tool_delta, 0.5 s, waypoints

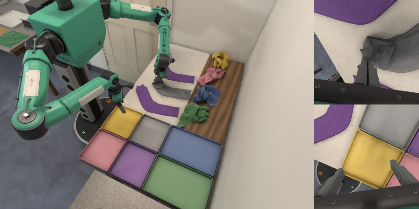R -193 832 653, 17 99 3, 17 0 -98, 100. L 12 927 973, -13 95 29, 40 32 -86, 2. Base. Camera 1013, 0 79 61, 100 0 0

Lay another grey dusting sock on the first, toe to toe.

R500500500500500500500 L500544524517500500499 B500500500
